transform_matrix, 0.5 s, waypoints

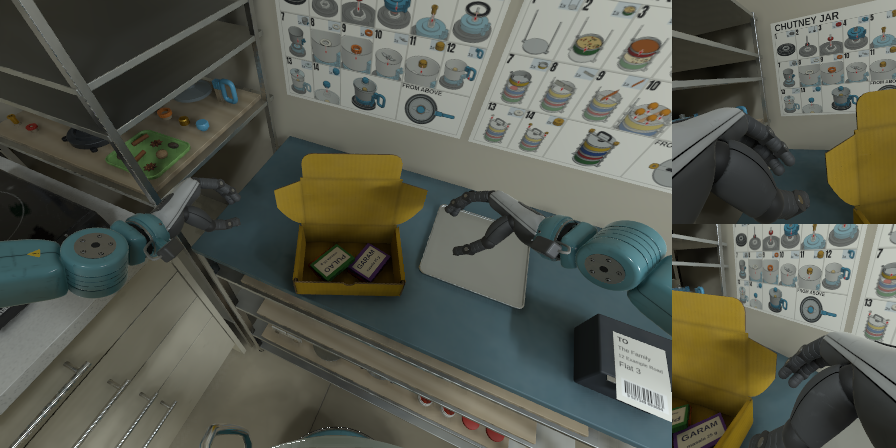R 458 -214 171, 15 64 -75, 99 -5 16, 66, tips 15 6 124, 21 87 125, 4 87 125. L 492 187 184, 37 -60 -70, -92 -15 -36, 29, tips 15 -24 124, 21 -69 125, 4 -69 125. Base. Head 0 52. Camera 117 0 621, 62 0 -79, 0 -100 0
right matrix: -0.068 0.986 0.151 0.458 0.767 -0.046 0.640 -0.214 0.638 0.159 -0.753 0.171; gripper: 0.066; thumb: 0.015 0.006 0.124; index: 0.021 0.087 0.125; middle: 0.004 0.087 0.125
left matrix: -0.110 -0.922 0.371 0.492 -0.782 -0.150 -0.604 0.187 0.613 -0.357 -0.705 0.184; gripper: 0.029; thumb: 0.015 -0.024 0.124; index: 0.021 -0.069 0.125; middle: 0.004 -0.069 0.125
base: 0.000 0.000 0.000
head: 0.000 0.908

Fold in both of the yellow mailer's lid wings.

right matrix: 0.141 0.948 0.285 0.503 0.559 -0.314 0.767 -0.216 0.817 0.051 -0.574 0.182; gripper: 0.067; thumb: 0.015 0.005 0.124
left matrix: 0.088 -0.947 0.310 0.526 -0.572 -0.302 -0.763 0.163 0.816 -0.110 -0.568 0.185
head: 0.002 0.908
